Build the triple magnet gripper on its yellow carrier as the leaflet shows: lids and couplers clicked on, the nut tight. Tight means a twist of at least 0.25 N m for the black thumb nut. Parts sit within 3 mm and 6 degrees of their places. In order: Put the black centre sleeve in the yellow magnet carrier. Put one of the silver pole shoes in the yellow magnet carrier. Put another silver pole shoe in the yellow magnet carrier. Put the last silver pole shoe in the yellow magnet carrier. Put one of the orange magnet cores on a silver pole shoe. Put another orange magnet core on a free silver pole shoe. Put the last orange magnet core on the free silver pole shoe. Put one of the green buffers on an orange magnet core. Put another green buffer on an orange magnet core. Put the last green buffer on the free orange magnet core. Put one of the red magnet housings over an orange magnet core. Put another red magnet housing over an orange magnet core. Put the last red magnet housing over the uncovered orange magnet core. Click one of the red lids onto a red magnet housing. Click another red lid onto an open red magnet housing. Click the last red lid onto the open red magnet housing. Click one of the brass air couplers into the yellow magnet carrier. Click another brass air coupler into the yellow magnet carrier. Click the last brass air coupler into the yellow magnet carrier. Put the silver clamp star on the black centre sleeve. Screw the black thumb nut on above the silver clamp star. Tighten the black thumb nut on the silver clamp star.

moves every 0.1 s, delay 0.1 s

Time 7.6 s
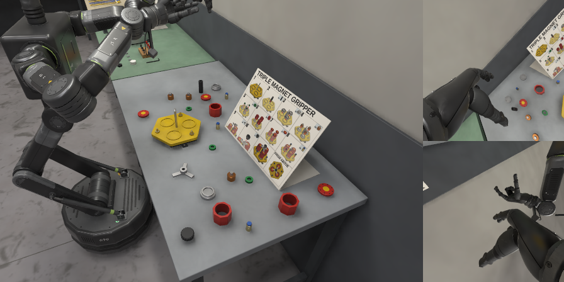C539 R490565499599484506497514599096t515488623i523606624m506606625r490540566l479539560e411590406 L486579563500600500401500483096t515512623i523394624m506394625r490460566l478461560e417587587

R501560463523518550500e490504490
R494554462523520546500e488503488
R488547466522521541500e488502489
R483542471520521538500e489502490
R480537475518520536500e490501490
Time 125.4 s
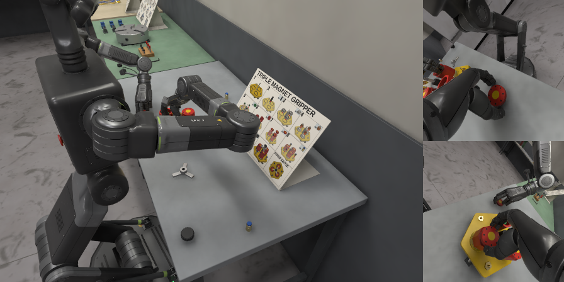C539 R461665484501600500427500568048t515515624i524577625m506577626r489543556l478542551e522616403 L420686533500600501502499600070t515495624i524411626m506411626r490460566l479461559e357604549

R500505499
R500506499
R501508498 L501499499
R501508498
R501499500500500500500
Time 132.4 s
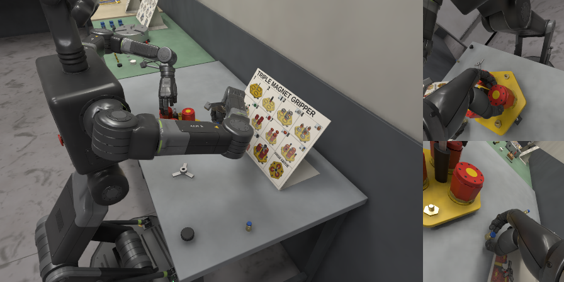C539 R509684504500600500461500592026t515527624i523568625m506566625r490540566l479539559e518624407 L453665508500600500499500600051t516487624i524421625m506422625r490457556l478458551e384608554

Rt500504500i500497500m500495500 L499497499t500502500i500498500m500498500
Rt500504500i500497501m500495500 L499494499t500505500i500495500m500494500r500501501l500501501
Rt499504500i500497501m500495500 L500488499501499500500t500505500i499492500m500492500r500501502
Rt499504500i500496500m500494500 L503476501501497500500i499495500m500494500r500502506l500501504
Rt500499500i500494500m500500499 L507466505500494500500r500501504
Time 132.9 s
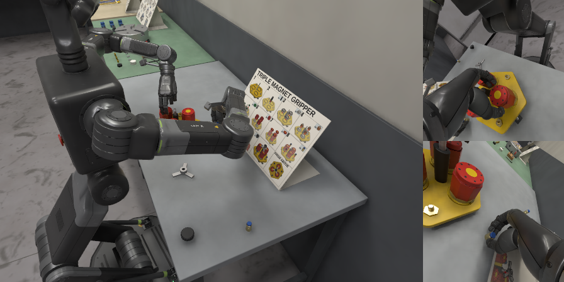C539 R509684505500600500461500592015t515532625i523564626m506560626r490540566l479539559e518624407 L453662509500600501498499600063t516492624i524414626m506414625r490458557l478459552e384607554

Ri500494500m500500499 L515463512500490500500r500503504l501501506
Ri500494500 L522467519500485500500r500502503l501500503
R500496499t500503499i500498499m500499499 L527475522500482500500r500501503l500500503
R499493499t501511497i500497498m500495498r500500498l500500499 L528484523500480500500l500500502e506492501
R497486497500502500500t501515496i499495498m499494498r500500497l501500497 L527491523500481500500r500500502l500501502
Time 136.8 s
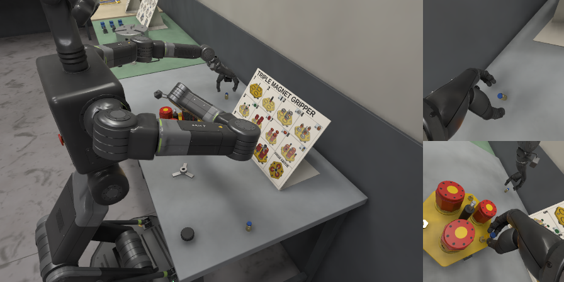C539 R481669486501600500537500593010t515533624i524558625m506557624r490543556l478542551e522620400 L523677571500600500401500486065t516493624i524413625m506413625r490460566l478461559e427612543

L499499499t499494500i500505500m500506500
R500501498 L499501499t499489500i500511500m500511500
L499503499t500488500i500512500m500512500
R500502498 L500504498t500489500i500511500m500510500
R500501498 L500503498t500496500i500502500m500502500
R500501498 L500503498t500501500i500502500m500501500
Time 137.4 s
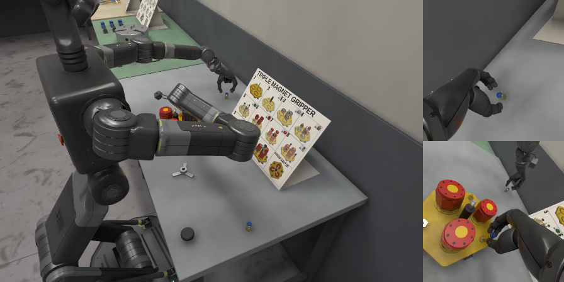C539 R481670486501600500537500593010t515533624i524558625m506557624r490543556l478542551e522621399 L523678571500600500401500486038t515480625i524427626m506426625r490460566l478461559e428613543

R500501498 L500503498t500501500i500501500
R500501499 L500504498t501492499i500506499m500505499r500500499l501500499
R500502499 L499504498t500498500i500501500m500502500r499500500l501500500
R499503499 L499504498t500495499i500503499m500503499
R499504499 L499504499t499502500i500498500m500500501r500500501
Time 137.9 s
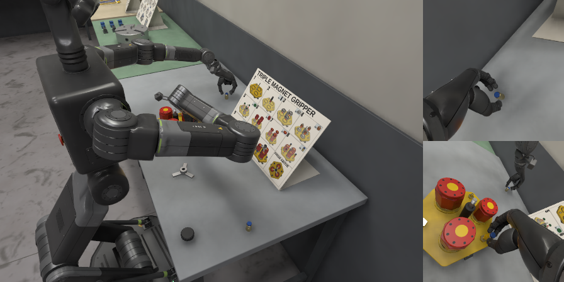C539 R481672486501600499537500593010t515533624i524558625m506557624r490543556l478542551e521621399 L523681570500600500401500486032t515477624i524430625m506429625r490460565l479461559e428615542

R500504499 L500503499t500501500
R500504499t502514495i498492497 L500503499
R500504498 L500503499
R499504498e500500500 L499503498
R500504499e500499500
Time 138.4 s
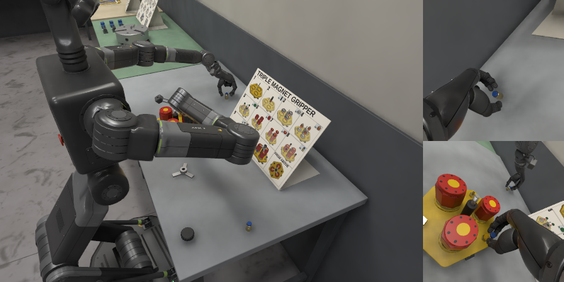C539 R481674486501600500537500593010t515533624i524558625m506557624r490543556l478542551e521623399 L523684571500600500401500486034t515477624i524429625m506429626r490460566l479461559e429616541

R500503499
R500504499
R500505498t501515495i498491497 L500499499
R500506498t501518494m500494497
R501507498t502520493i498490496m500493497
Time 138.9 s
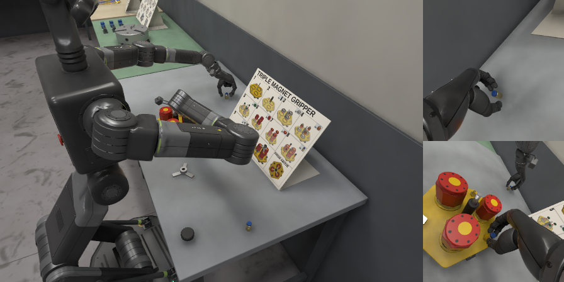C539 R481676486501600500537500593009t515533624i524558625m506557624r490543556l478542551e521623399 L523684570500600500401500486034t515477624i524429625m506429626r490460566l479461559e429616541

R501507498t502521493i498489496
R500499499500500500500
hold
hold
hold
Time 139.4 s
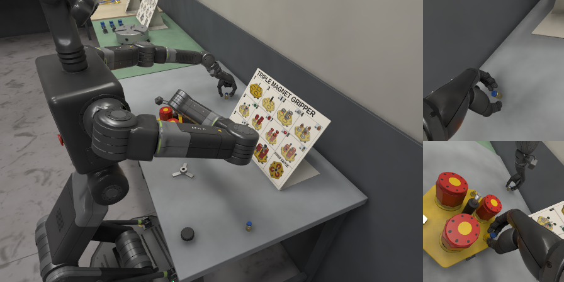C539 R481675486501600500537500593009t515533624i524558625m506556624r490543556l478542551e521623399 L523684570500600500401500486034t515477624i524429625m506429626r490460566l479461559e430617540

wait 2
R501500499t501514496i498493498m500495498 Lt500497500i500503500m500505499
Rt500503499i500498499m500499499 Lt500496500i500504500m500506499
R500499499499501500500t500499500i500501500m500501500 Lt500496500
Rt500499500i500501500m500502500 Lt500496500i500504500m500505500
R500499498500500500500t500498500i500502500m500502500 Lt500497500i500504500
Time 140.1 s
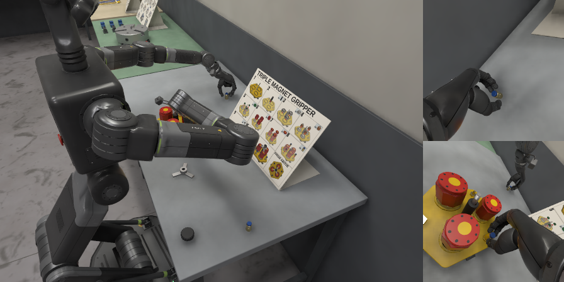C539 R481675486501600500537500593011t516532624i524559625m506557624r490543556l478542551e521623399 L523684571500600500401500486026t515474624i524432625m506434625r490460566l479461559e429617541

R500498498t500498500i500502500m500503500 Lt500497500i500504500m500504500
R500495498t500494500i500508500m500508501r500499502l500499501 Lt500496500i500504500m500505500
R500490498t500492500i500511500m500511501r500498506l501497503 Li500504500
R502484494500499500500r500499504l500499504 Lt500496500i500504500m500504500
R505481488500498500500m500505500r500497504l500499503 Lt499496500i500504500m500505500
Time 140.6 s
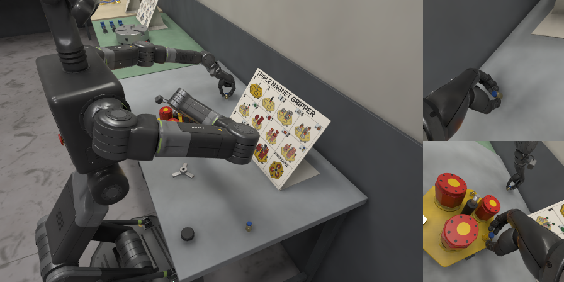C539 R481674486501600500537500593026t515526624i524567625m506566625r490542558l478540552e521622399 L523684571500600500401500486015t516469624i524438625m506441625r490460566l479461559e429617541

R511482475500495500500r500499505l500500502 Lt499501500i500504500m500499500
R515484463500492500500m500501500l500500503e513483455 L499498498t500495499i500501500m500502499r500500499
R519487455500491500500e511482443 L499495498t501487496i499504498m499505497r500500497l500499498
R521490451500491501500r500500502l500500503e506482436 L498490497t502481493i498507497m499509496l500500497
R522493450500490501500l501500502e500483433 L492485492500501500500t502486496i499506498m499507497r500500497
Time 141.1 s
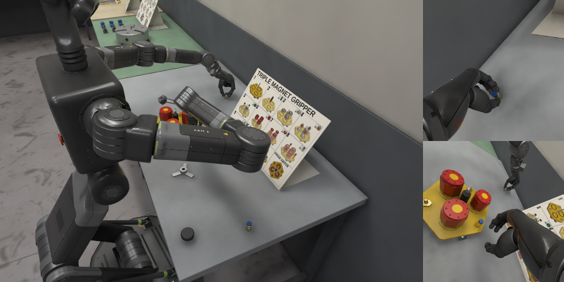C539 R487666472501600500528500596034t515522624i524572625m506571625r490540565l478540557e526615382 L523684571499600500401500486011t515467624i524440625m506442625r490460565l479461559e429616541

R522494450500490500500i499500500r500500501e494482431 L485482486500502500500i499508498m500508497r500500497l501500498
R521495450500490500500l501500501 L477479480500503500500i499509497r500500497l501499498
R521495450500490500500 L471479475500504500500t501485495i498510497r500500497l501499498
R522498450499490500500 L467481471500504500500t501482493i498510496m499508496r500500497l500500498
R522498450499490500500 L467482470499505500500t502480492i498510496m499509495l500500498
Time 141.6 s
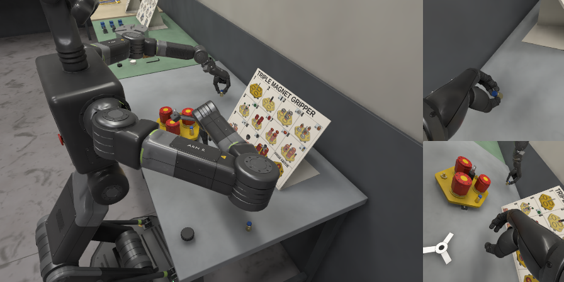C539 R498663446501600500511500599034t515522624i523572625m506571625r490540566l479540559e521606346 L514675563500600501400500490010t516466624i524441625m506443625r490460561l479460555e416610549

R522499450500490500500 L467484469499505500500r500499497l500500498
R523501449500489500500 L466486469499505501500t502481493i498511496m500509496l500499498e466488508
R523501450499489500500 L466487468499505501500
R522501451499489500500 L466487469499505500500
R521501451500490500500 L466488469500505500500r499499499l500499499
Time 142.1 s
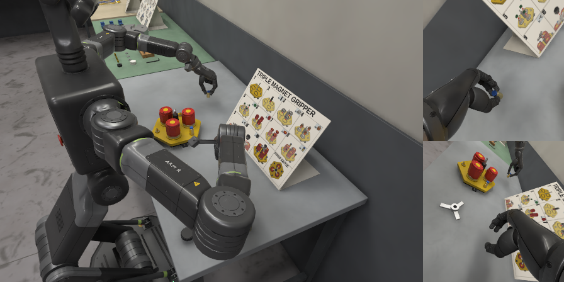C539 R510663420501600500493500600034t515522624i523572625m506571625r490540566l479540559e504601320 L497667547500600501400500499008t515465624i525440625m506444625r491459557l479459552e397604554

R521503450500490500500 L465489469500504501500
R521503451499489500500 L465491468500504501500
R522505451499489500500 L464493469499505501500i497512496r500498499
R522507451500489500500 L465495470499505500500e473496497
R521509453500490500500 L468497473499505500500e475494497
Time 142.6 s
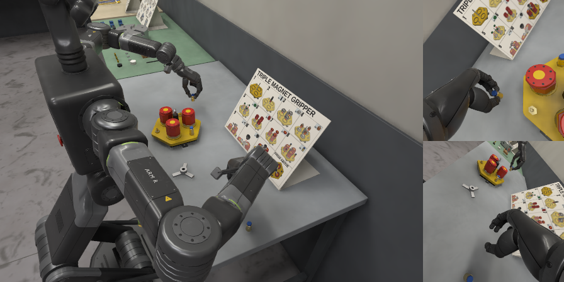C539 R521665394501600500475500597034t515522624i523572625m506571625r490540566l479540559e490598309 L479663531500600501400500506008t515465624i524440625m506444625r490458556l478458551e381602555

R518511460499491500500 L474501477500504501500
R515514468499493500500 L481507483500503501500
R510518480499496500500 L489513490
R505521491499498500500 L496517496
R501517498 L500514500
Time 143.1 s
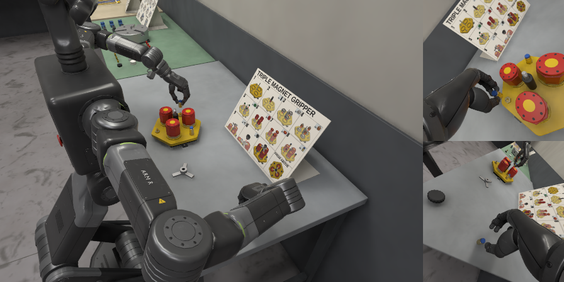C539 R529671375500600501462500593034t515522624i523572625m506571625r490540566l479540559e488597307 L466665521500600501401499512008t516465624i524440625m506444625r490457555l478458551e372601553

R501512500 L500510501
L500505501
hold
R500499501 Li497513495m500508496
hold
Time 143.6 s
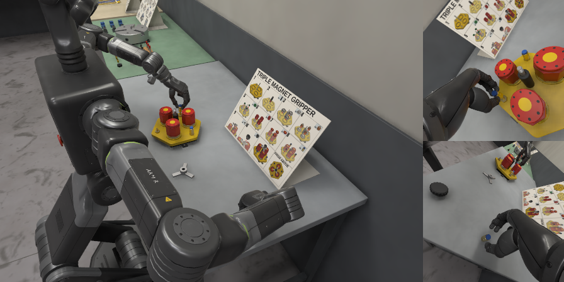C539 R530677374500600500461500592034t515522624i523572625m506571625r490540566l479540559e489598308 L466669520499600501401499512008t516465624i524440625m506444625r490457555l478458551e373603553

hold
hold
hold
R499499502 L501500502
hold
R500500502 L500500502
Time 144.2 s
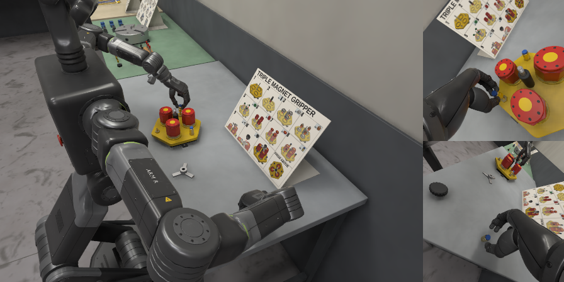C539 R529677374500600500461500592034t515522624i523572625m506571625r490540566l479540559e490598308 L467669521499600501401499512008t516465624i524440625m506444625r490457555l478458551e373603553

hold
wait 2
L500500501
R500501501 L499501501500500499500
R500504501 L498502502500500498500
R500505501 L498502502499500497500
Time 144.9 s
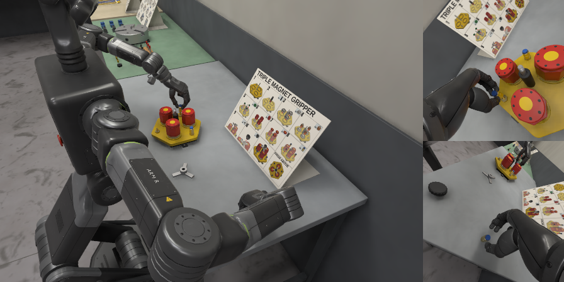C539 R530678374500600500462500592034t515522624i523572625m506571625r490540566l479540559e490598309 L466670521500600501401500512008t516465624i524440625m506444625r490457555l478458551e373603553

R500505501 L499502502
R501505500 L498503502500500498500
R501505500 L499503501
R500505501 L499504500
R500505501 L500504500
